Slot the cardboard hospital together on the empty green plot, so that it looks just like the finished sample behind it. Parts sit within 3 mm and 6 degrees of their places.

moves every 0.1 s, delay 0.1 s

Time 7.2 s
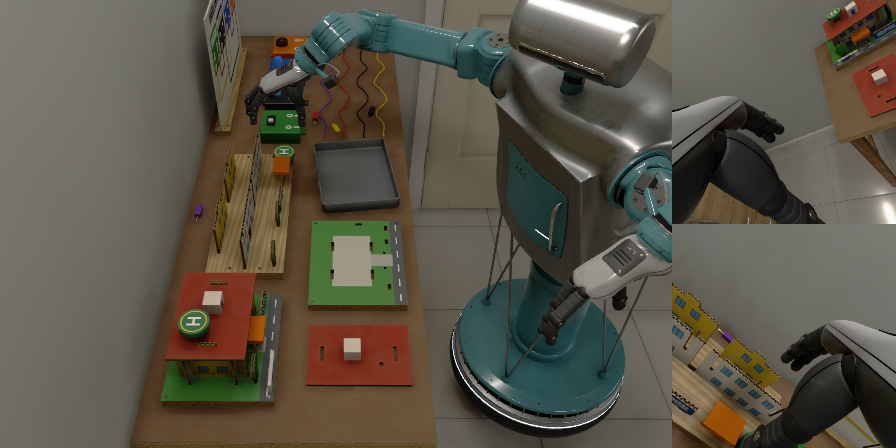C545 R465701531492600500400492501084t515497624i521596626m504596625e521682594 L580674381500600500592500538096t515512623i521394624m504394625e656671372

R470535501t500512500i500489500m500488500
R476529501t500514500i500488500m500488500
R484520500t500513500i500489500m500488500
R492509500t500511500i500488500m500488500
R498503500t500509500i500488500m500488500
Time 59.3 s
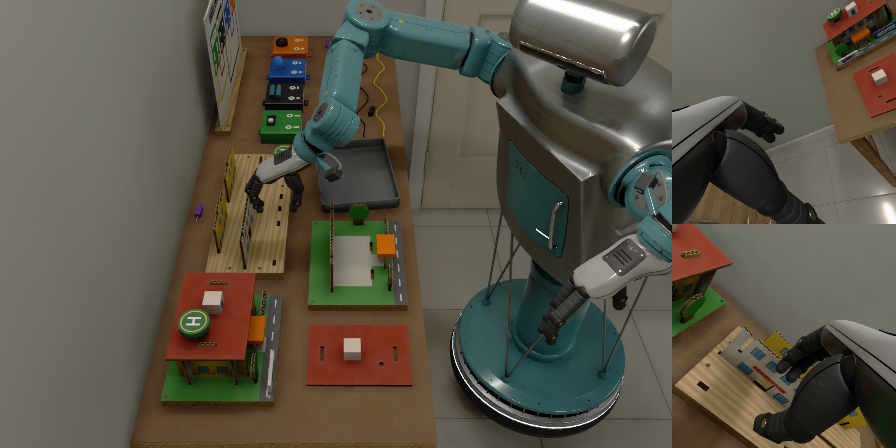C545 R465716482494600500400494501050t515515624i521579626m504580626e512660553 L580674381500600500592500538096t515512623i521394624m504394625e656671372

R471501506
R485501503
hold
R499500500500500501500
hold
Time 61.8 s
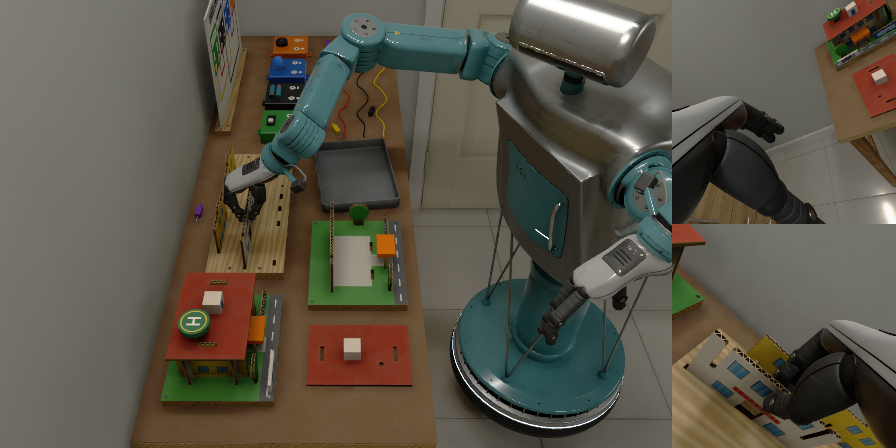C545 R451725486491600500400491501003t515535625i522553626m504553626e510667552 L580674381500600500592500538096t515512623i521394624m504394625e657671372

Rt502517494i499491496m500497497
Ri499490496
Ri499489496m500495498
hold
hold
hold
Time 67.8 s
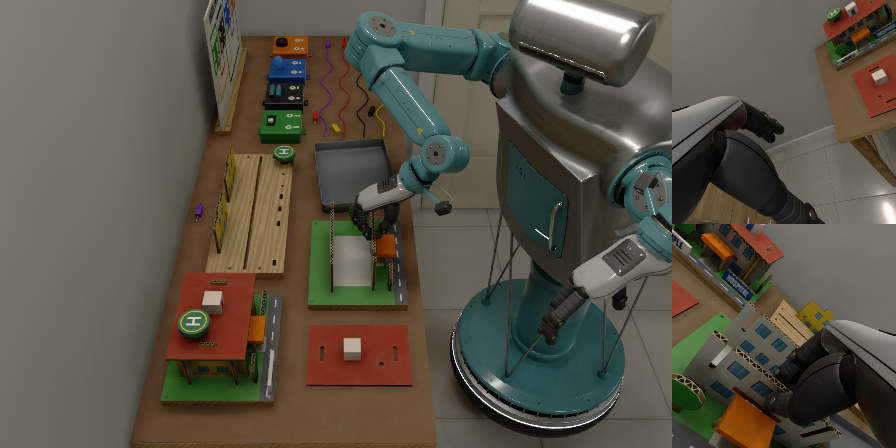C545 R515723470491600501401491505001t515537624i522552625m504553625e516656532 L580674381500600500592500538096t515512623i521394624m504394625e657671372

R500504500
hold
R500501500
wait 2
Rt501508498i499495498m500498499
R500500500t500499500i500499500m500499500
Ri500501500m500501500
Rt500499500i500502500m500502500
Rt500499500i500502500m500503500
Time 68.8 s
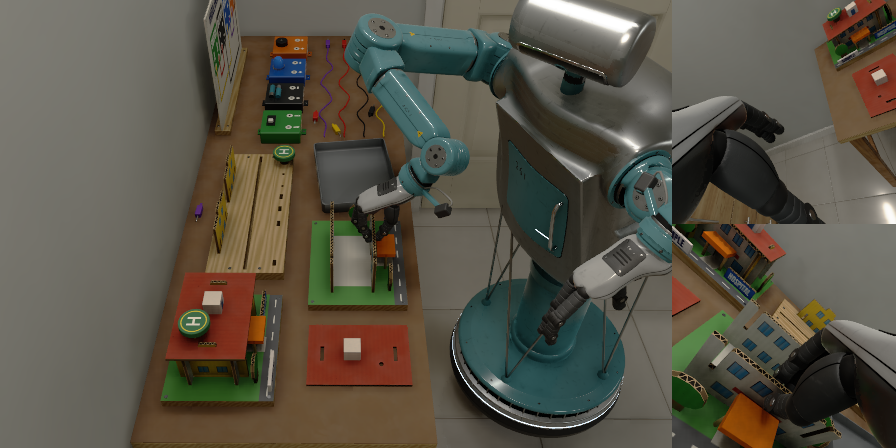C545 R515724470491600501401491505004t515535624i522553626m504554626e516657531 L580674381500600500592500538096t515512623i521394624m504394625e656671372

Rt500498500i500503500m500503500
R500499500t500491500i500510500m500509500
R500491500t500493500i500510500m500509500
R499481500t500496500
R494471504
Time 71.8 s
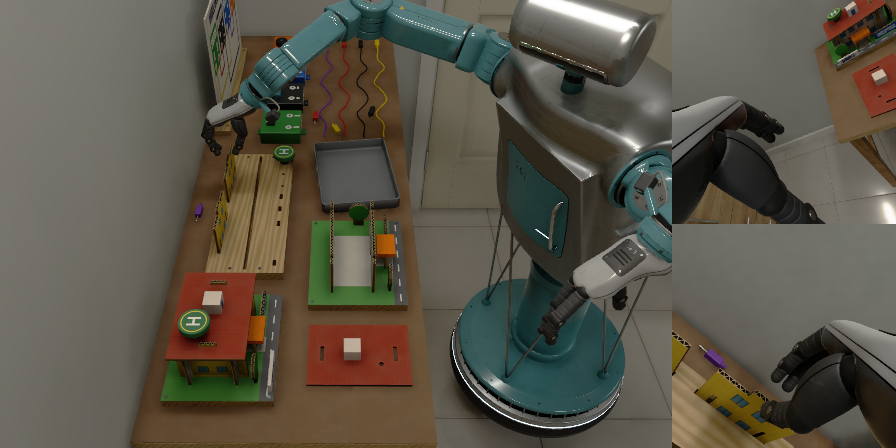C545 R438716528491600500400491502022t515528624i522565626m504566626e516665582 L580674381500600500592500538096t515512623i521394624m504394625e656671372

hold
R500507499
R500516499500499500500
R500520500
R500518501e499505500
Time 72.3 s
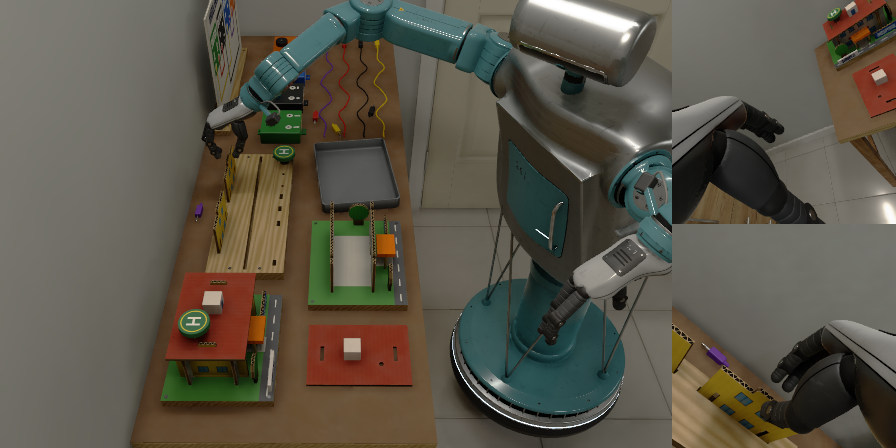C545 R438720528491600500400491501022t515528624i522565626m504566626e516666582 L580674381500600500592500538096t515512623i521394624m504394625e656671372

R500512500e499500498
Re499499498
hold
hold
Rt500505500i500495500m500495500
Rt500506500i500494500
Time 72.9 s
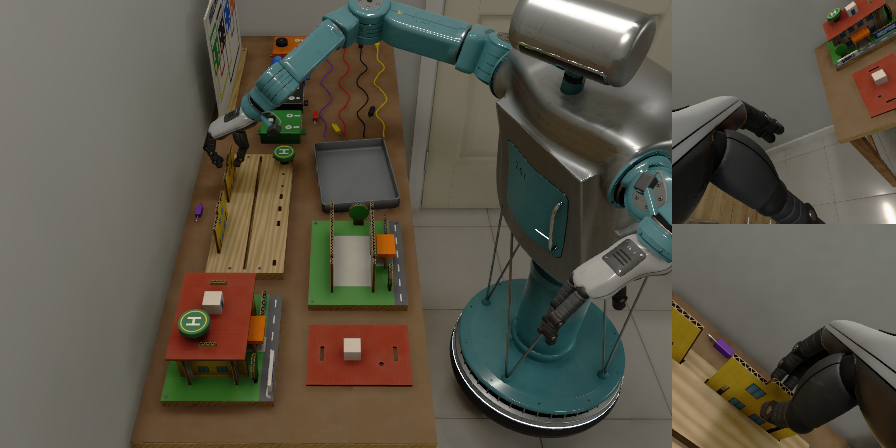C545 R438725528491600500400491501022t515528624i522565626m504565626e516667582 L580674381500600500592500538096t515512623i521394624m504394625e656671372

Ri500494500m500494500
Rt500505500i500494500m500494500
Rt500504500i500494500m500494500
Rt500505500i499493500m500494500
Rt500505500i499494500m500494500
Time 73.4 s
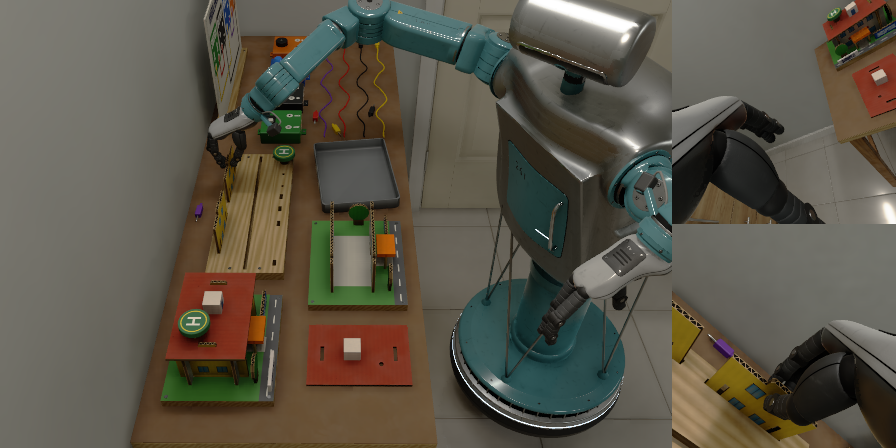C545 R438725528491600500400491501005t515536625i522556626m504556626e516667582 L580674381500600500592500538096t515512623i521394624m504394625e656671372

Rt500502499i499497499m500499499
Rt501509497i500494497m500498498
Rt502515494i500492496m500497497
Rt502518493i500492496m500496498
Ri499493496
hold
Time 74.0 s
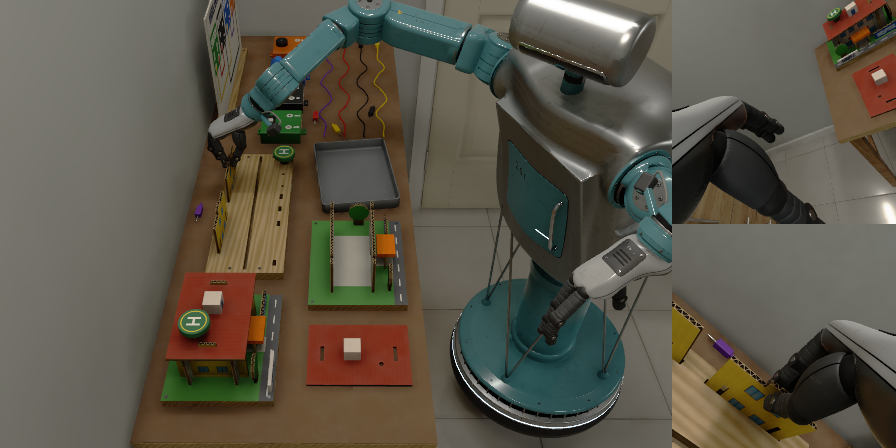C545 R438725528491600500400491501001t515536624i522551626m504553624e516667582 L580674381500600500592500538096t515512623i521394624m504394625e656671372

Ri499492495
R500500500
R500496500t502514495i499490496m501496498
R500486500
R501474499
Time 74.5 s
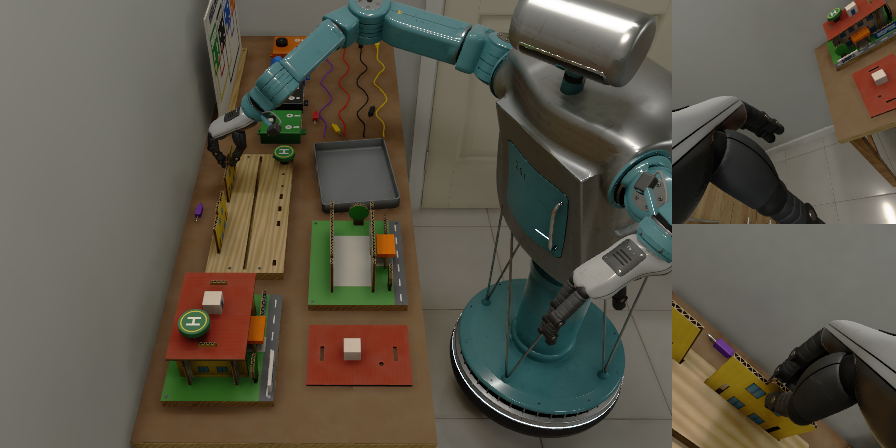C545 R438724528491600500400491501001t515538624i522554625m504554625e516667582 L580674381500600500592500538096t515512623i521394624m504394625e656671372

R503462498500498500500
R508458495500495500500
R516463491500489500500
R523473487500485500500
R526484484500483500500e508493513
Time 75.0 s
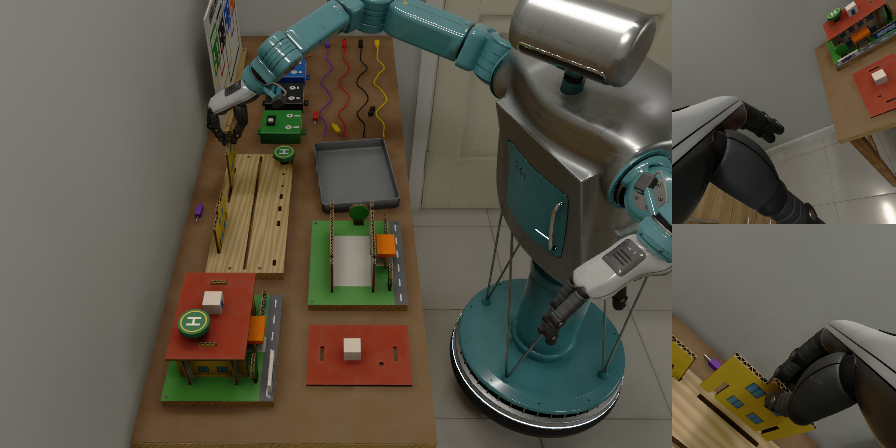C545 R442706526491600499401491492001t515538624i521553625m504554625e518661584 L580674381500600500592500538096t515512623i521394624m504394625e657671372

R527492483500482500500e507495511
R528496482500481500500
R528496483500481499500
R528496483500481499500
R527495483500482500500
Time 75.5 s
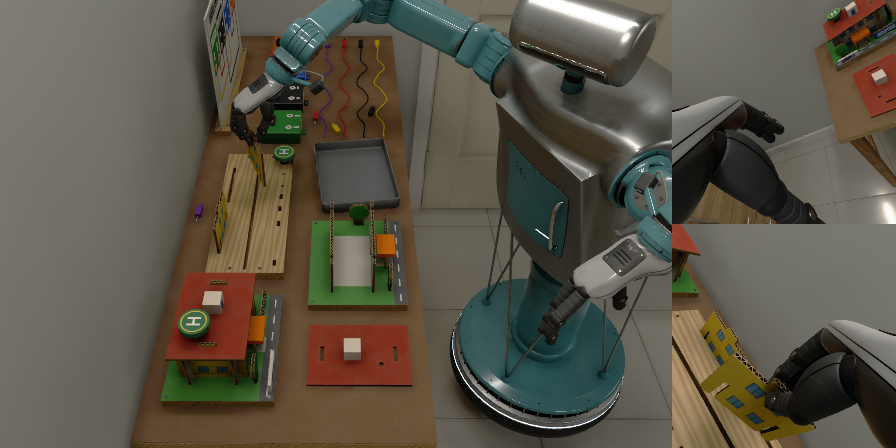C545 R456701517491600497409491460001t515538624i521553625m504554625e522660590 L580674381500600500592500538096t515512623i521394624m504394625e656671372

R527496482500482500500
R527496483500481499500
R528496483500481499500
R528496483500481500500e500498501
R528496483500482500500e500498500
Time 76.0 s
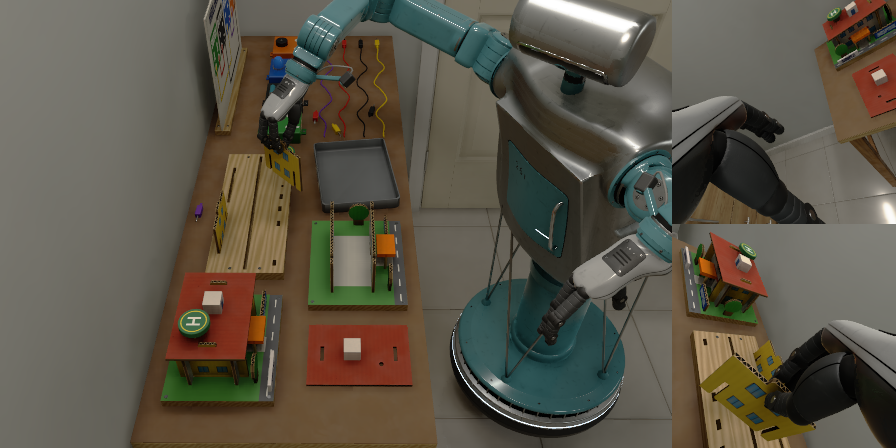C545 R471699507493600494428491431001t515538624i521553625m504554625e523660593 L580674381500600500592500538096t515512623i521394624m504394625e656671372

R528495483499482499500e498499498
R527496482500481499500e497500496
R527496483500481500500e496499495
R528496483500482500500e496498494
R528496483500482499500t500514495m500495498e496498492
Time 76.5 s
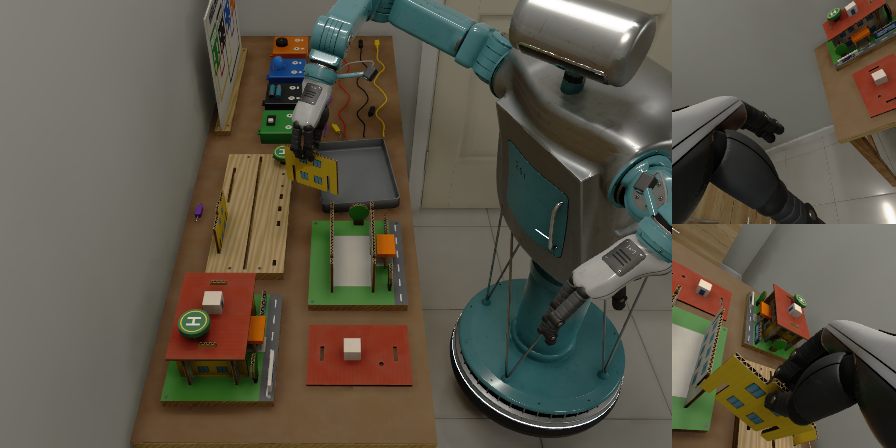C545 R486696498495600492456491411001t515538624i521553625m504554625e522660591 L580674381500600500592500538096t515512623i521394624m504394625e656671372

R527496482500481499500
R527496483499481500500
R526497484499482500500
R522501486500485499500
R514510490500491499500
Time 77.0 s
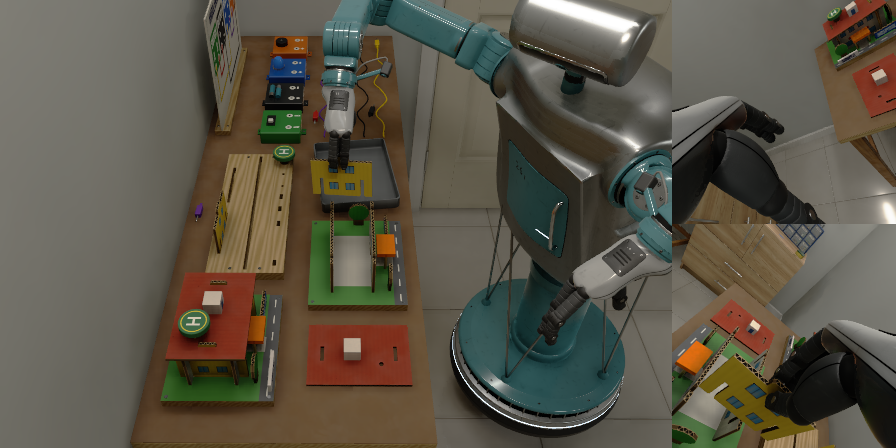C545 R501694489498600490489490401001t515538624i521553625m504554625e520660586 L580674381500600500592500538096t515512623i521394624m504394625e656671372

R507514495500496500500
R503509499500498500500
hold
hold
R500502500500500502500
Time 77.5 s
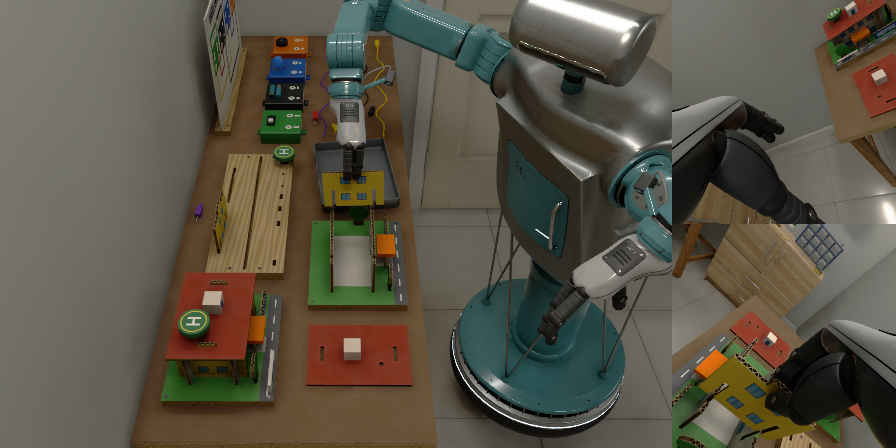C545 R506698486499600491499491400001t515538624i521553625m504554625e518661584 L580674381500600500592500538096t515512623i521394624m504394625e656671372

R501505500501500505500
R501509500
R500514500e500501501
R500518500
R500518500
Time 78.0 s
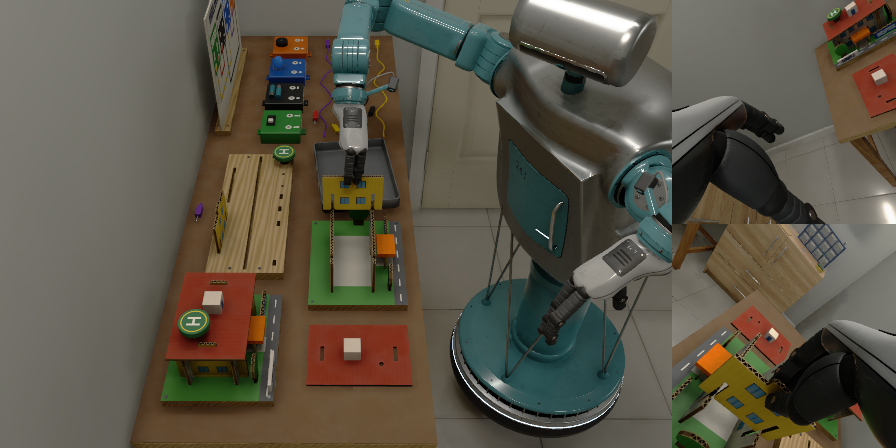C545 R506702486495600492499492400001t515538624i521553625m504554625e518662585 L580674381500600500592500538096t515512623i521394624m504394625e656671372

R500516500
R500515500
R500509500
hold
hold
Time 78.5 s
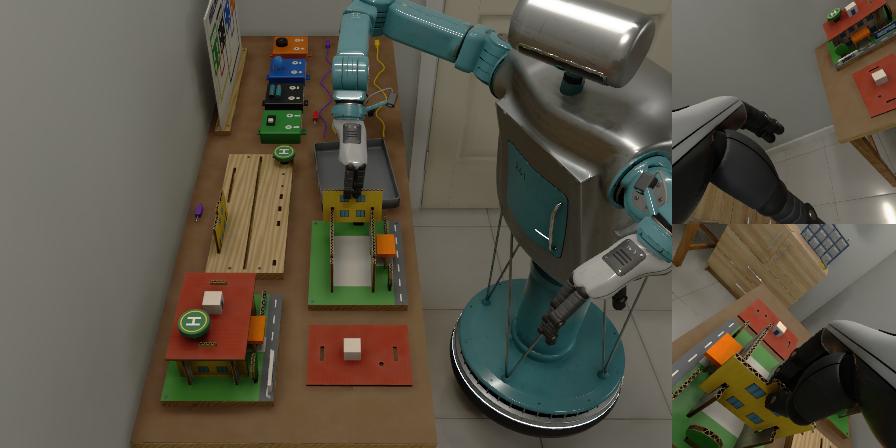C545 R506710486495600492499491400001t515538624i521553625m504554625e518665585 L580674381500600500592500538096t515512623i521394624m504394625e657671372

hold
R500501500500501500500
R500502500
R500503500
R500505500
R500506500
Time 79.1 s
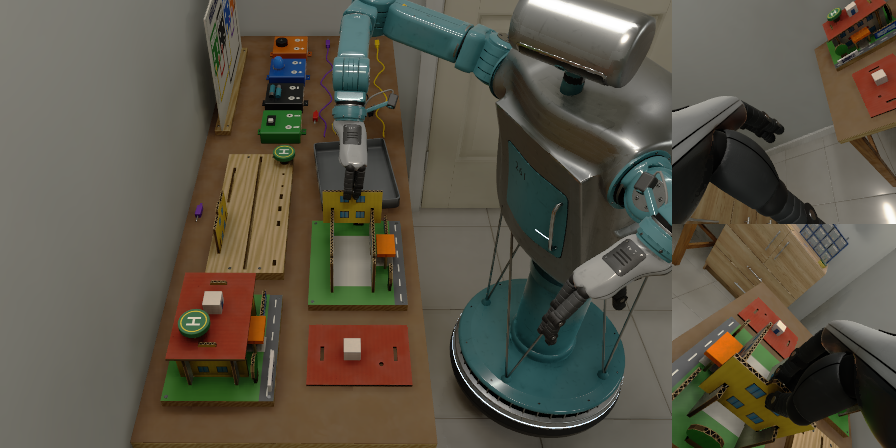C545 R506711486495599492498491400001t515538624i521553625m504554625e518665585 L580674381500600500592500538096t515512623i521394624m504394625e657671372

R500506500
R500505500
R500505500
R500506500
R500506500t501513495i499491496m500494496
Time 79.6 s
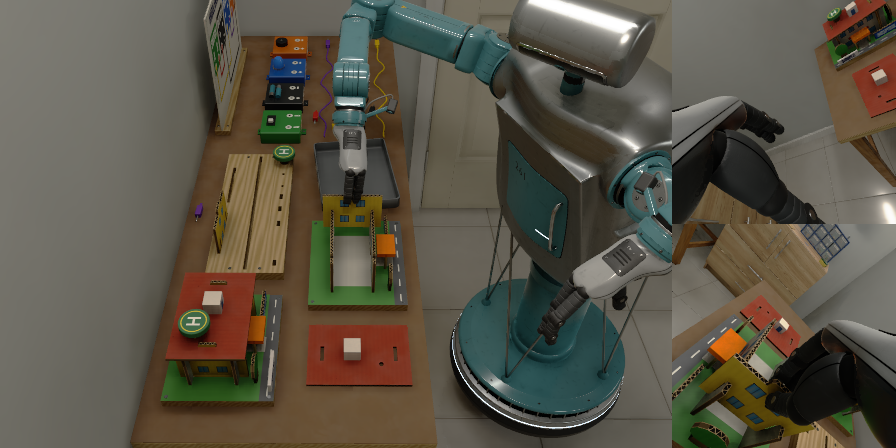C545 R506714486495599491498491400001t515538624i521553625m504554625e517666585 L580674381500600500592500538096t515512623i521394624m504394625e657671372

R500506500
R500506500
R500506500
R500505500m501495498
R500505500
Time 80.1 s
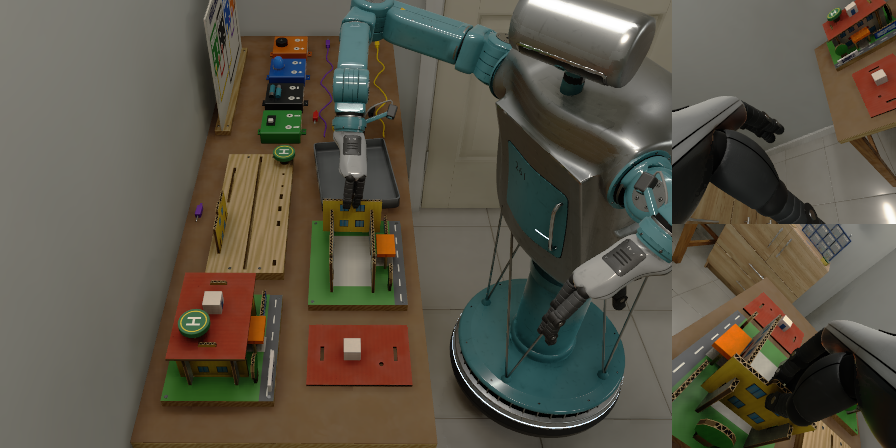C545 R506717486495600492498491400001t514537624i521553625m503553624e517668585 L580674381500600500592500538096t515512623i521394624m504394625e657671372

R500506500
R500506500
R500506500e500499499
R500506500
R500505500
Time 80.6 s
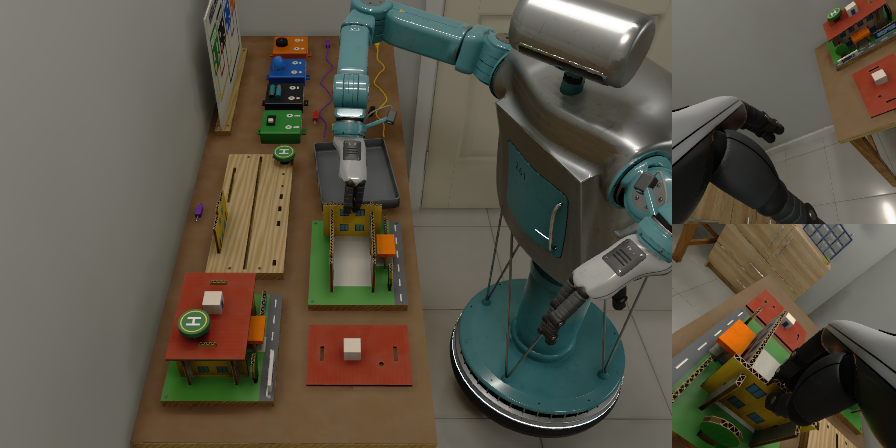C545 R506720486495600492498492400001t514537624i521553625m504554624e517669585 L580674381500600500592500538096t515512623i521394624m504394625e657671372

R500504500
R500502500
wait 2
R500500500t501507498i500496499m500497499
Rt501500500i500499500m500499500
Rt500499500i500501500m500501500
R500500500t500498500i500501500m500502500
Rt500498500i500502500m500503500
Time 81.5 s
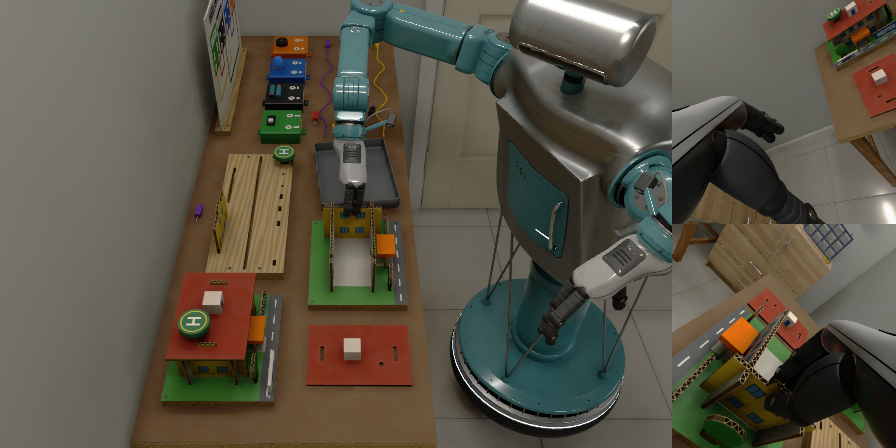C545 R506721486495600492498491400004t515536624i521554626m504555625e517669585 L580674381500600500592500538096t515512623i521394624m504394625e656671372

Rt500498500i500503500m500503500
R500499500t500493500i500510500m500508500
R500490500t500494500m500508500
R499479500t501496500
R493475500500505500500
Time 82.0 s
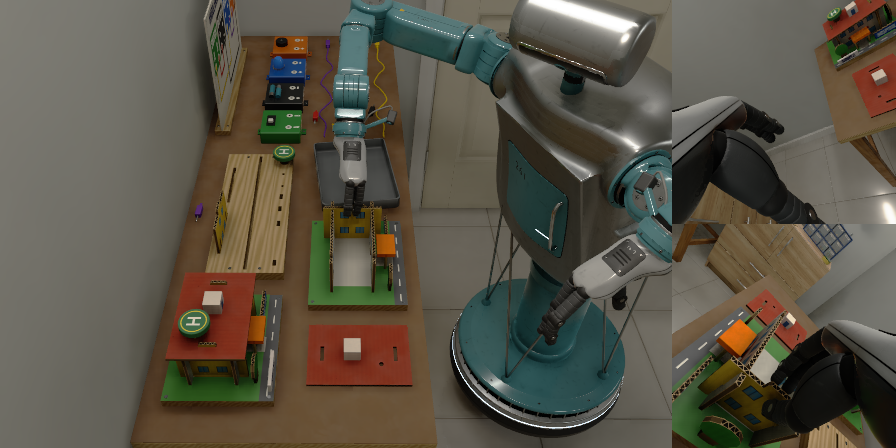C545 R506719486495599492498491400019t514529624i521564626m504563625e517668585 L580674381500600500592500538096t515512623i521394624m504394625e656671372

R484477501500510500500
R477486501500515500500
R474496501500518499500e500493497
R472502501500519499500e499494495
R471502502500519500500e499494495
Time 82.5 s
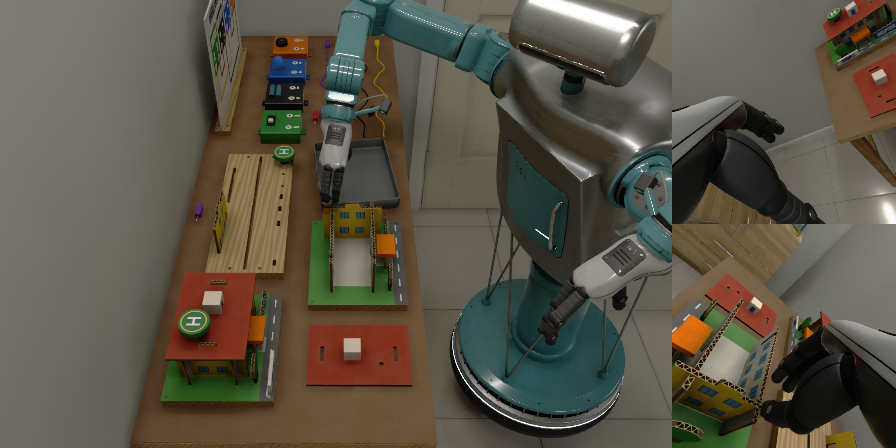C545 R495711487494600493474492404021t515529624i521565626m504565625e517664584 L580674381500600500592500538096t515512623i521394624m504394625e656671372

R471503502500518500500
R472503501500518500500
R472503501499519500500
R472502501499519500500
R471503502500519500500
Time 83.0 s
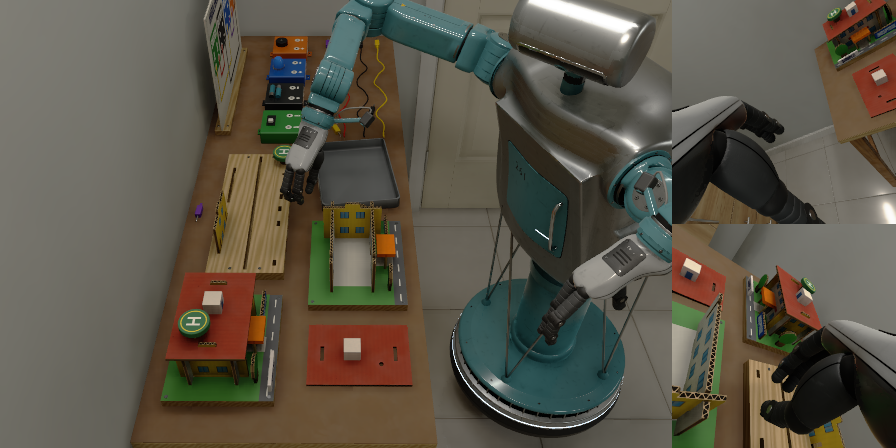C545 R480713487493600495443491418021t515529624i521565626m504565625e516662581 L580674381500600500592500538096t515512623i521394624m504394625e657671372

R471503502500519500500
R472503501500519500500
R472502501500519500500e496497484
R472502501499519501500e496497483
R472502501499519501500e496499482
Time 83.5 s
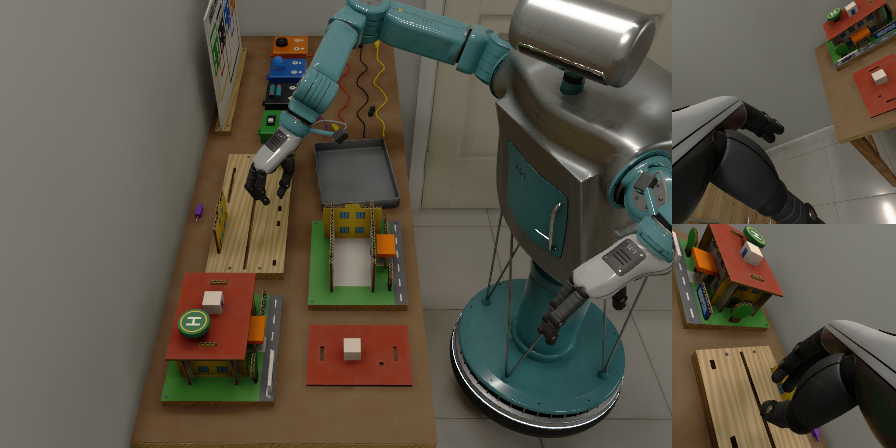C545 R464714488492600497418492444021t515529624i521565626m504565625e514662573 L580674381500600500592500538096t515512623i521394624m504394625e657671372

R472503502500518500500e496500480
R471502501500518500500
R471503501499519500500
R472503501499519501500
R472502501500518501500
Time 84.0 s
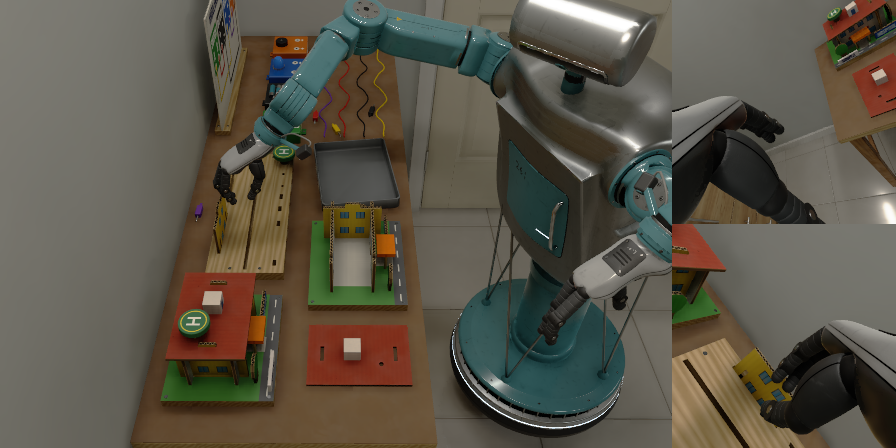C545 R449715489492600498403492476021t515529624i521565626m504565625e512662562 L580674381500600500592500538096t515512623i521394624m504394625e656671372

R474503501500517501500
R479502501500514501500
R485501501500510500500
R492501500500506500500
hold
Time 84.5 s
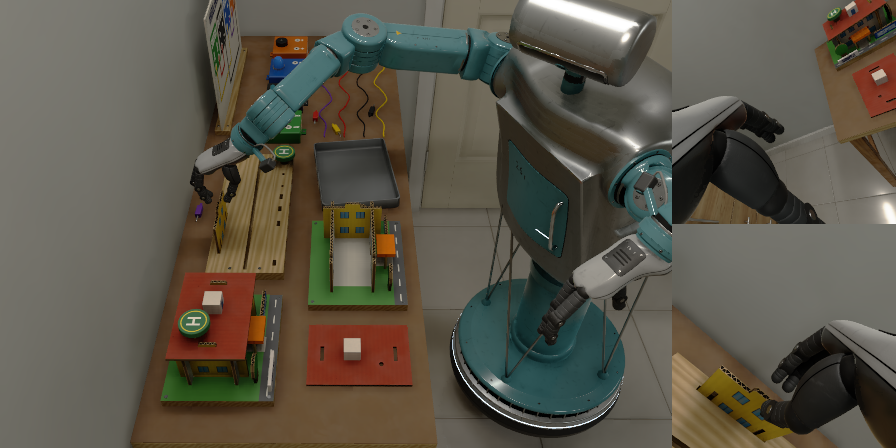C545 R438716490492600500400492501021t515529624i521565626m504565625e511665548 L580674381500600500592500538096t515512623i521394624m504394625e656671372

hold
hold
R499508500
R499517500500499500500
R500521500e499507501
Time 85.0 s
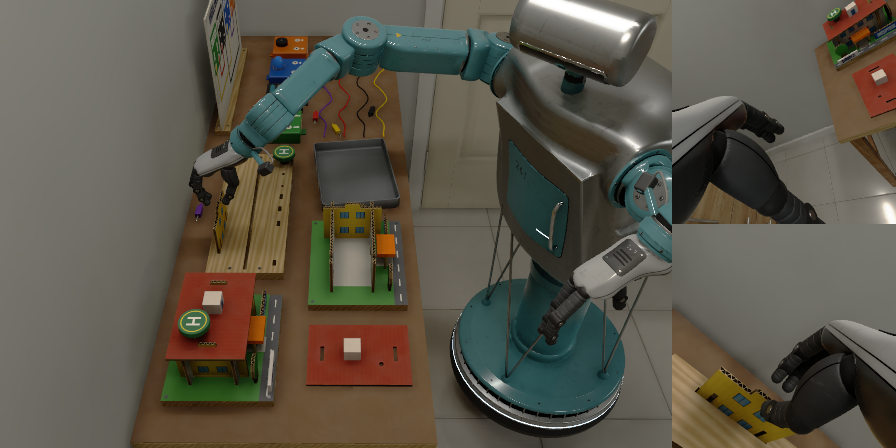C545 R437719489491600501400491502021t515529624i521565626m504565625e511666547 L580674381500600500592500538096t515512623i521394624m504394625e656671372

R500517501e499504500
R500510500
hold
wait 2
Rt500504501i500494500m500496501
hold
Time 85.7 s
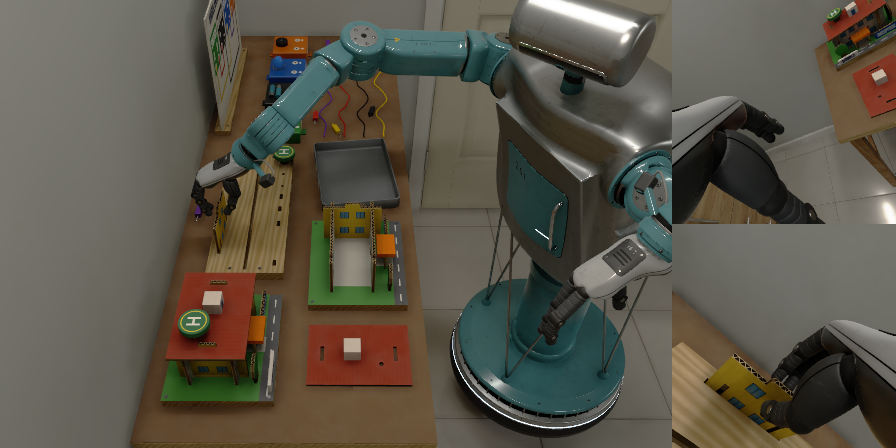C545 R437725489491600500400491501021t515529624i521565626m504565625e510669547 L580674381500600500592500538096t515512623i521394624m504394625e657671372

Rt500505500i500494500m500495500
Rt500506500i500494500m500494500
Rt500506500i500494500m500494500
Rt500505500i500493500m500494500
Rt500506499i500494499m500494499
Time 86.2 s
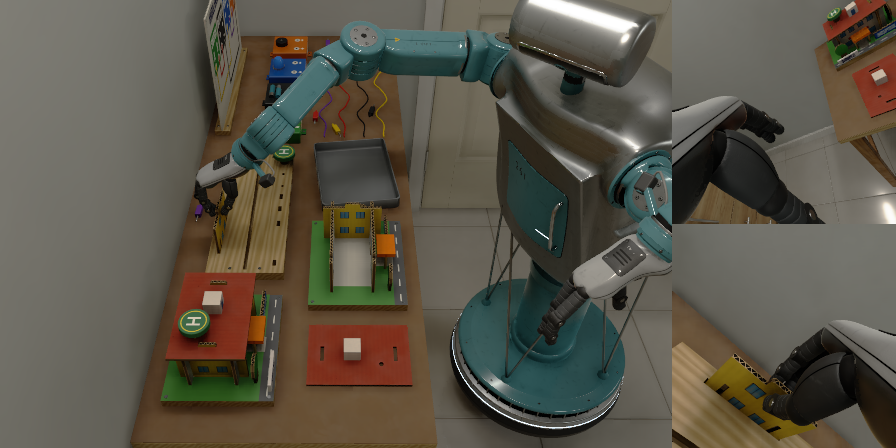C545 R437725489492600500400492501006t515536625i521556626m504557626e510669547 L580674381500600500592500538096t515512623i521394624m504394625e657671372

Rt500504498i500496498m500498499
Rt501511496i500493497m500498498
Rt501517494i499490496m501497498
Rt502517494i499489496m501496498
Ri499489495
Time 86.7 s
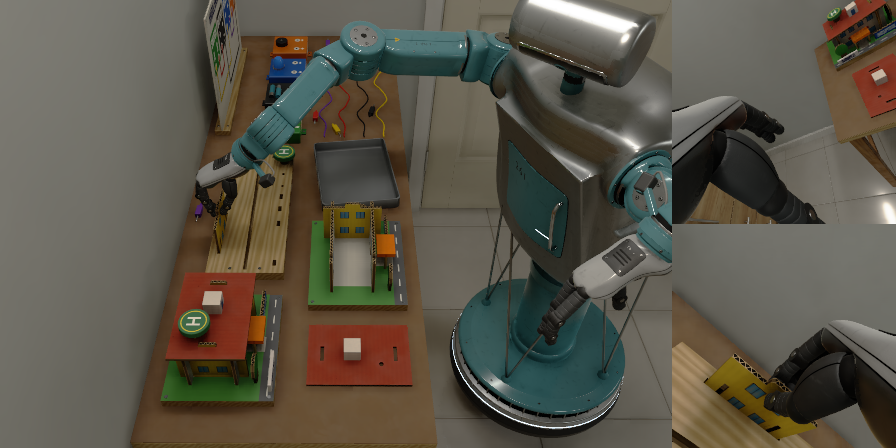C545 R437725489492600500400492501002t515538624i521554626m504555625e510669547 L580674381500600500592500538096t515512623i521394624m504394625e656671372

Rm500495497
hold
Rm500495498
R500494500
R500483500
R501471500500499501500
R504461498500498500500
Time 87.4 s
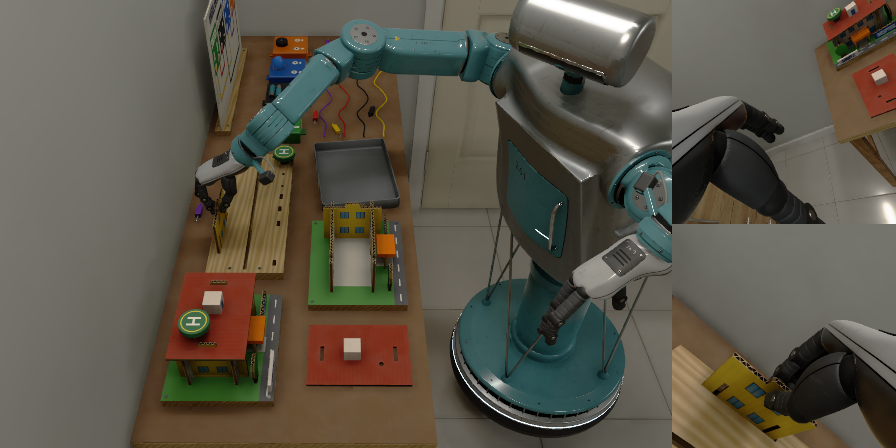C545 R437722489492600500400492501001t516538624i522554625m504555625e510667547 L580674381500600500592500538096t515512623i521394624m504394625e657671372

R510459495500494500500
R518464490500488500500
R524475487500484500500e504484516
R526486486500482500500e503490517
R528494486500481499500e502493515
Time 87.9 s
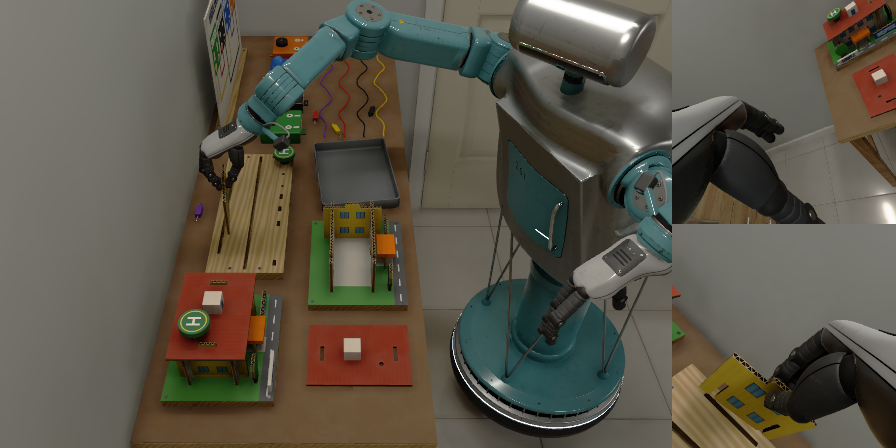C545 R444703486491600499402491485001t516538624i522554625m504555625e512658552 L580674381500600500592500538096t515512623i521394624m504394625e656671372

R528496485500481499500e501498513
R528496485500482500500e501498511
R528496485500482500500
R527495486500481499500
R527495485500481499500
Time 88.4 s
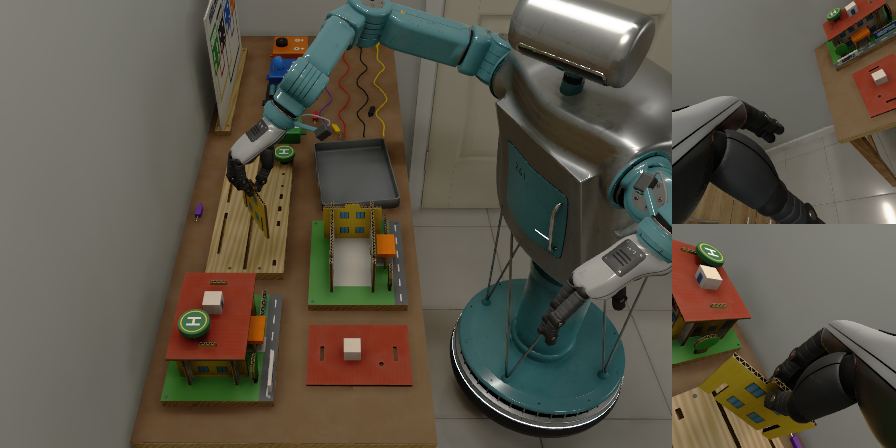C545 R459701478491600496413491453001t516538624i522554625m504555625e513656559 L580674381500600500592500538096t515512623i521394624m504394625e657671372

R527497485500482499500
R528497485500482500500
R528496485500481500500
R528496485500481499500
R527496485500482499500e500499497
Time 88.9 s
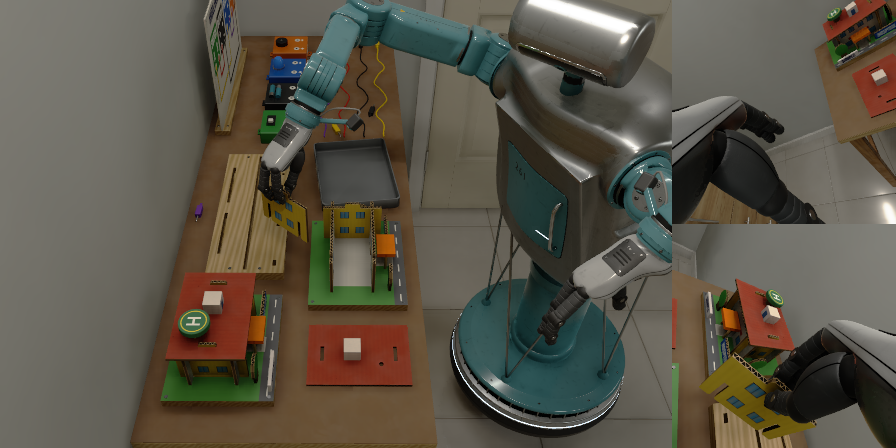C545 R474698470493600494434491425001t516538624i522554625m504555625e513657561 L580674381500600500592500538096t515512623i521394624m504394625e657671372

R527496485500482500500
R528495485499481500500
R528496485500481499500
R527496485500482499500
R527496485500482500500
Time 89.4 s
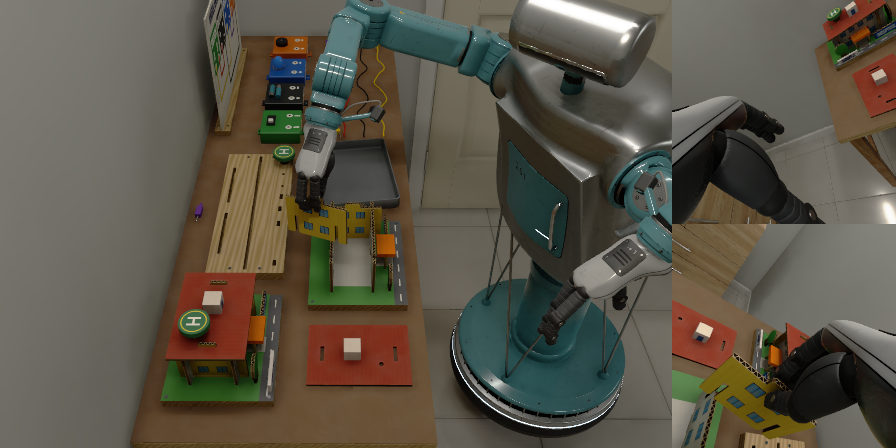C545 R490696462496600492464491407001t516538624i522554625m504555625e512658559 L580674381500600500592500538096t515512623i521394624m504394625e657671372

R527496486500482500500
R526497486500482500500
R521503488500486500500
R513512493500491499500e499505495
R506513497
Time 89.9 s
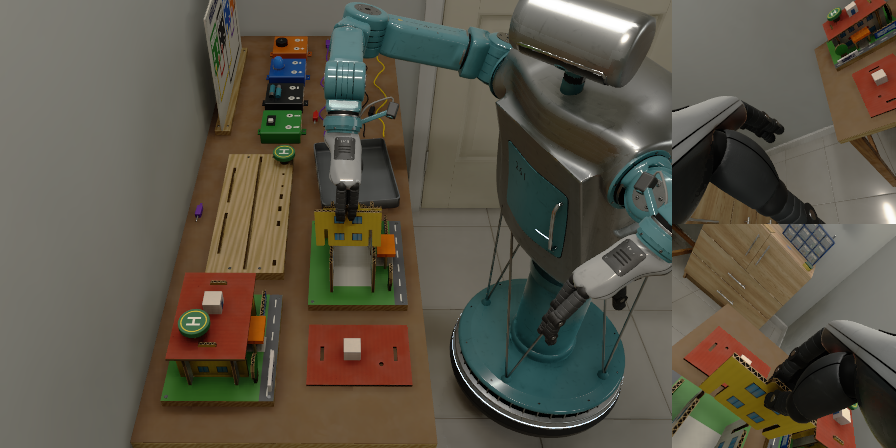C545 R503695454498600491495491401001t516538624i522554625m504555625e511661553 L580674381500600500592500538096t515512623i521394624m504394625e657671372

hold
R500502500500500500500
hold
hold
R500502500500501502500
R500504500501502503500
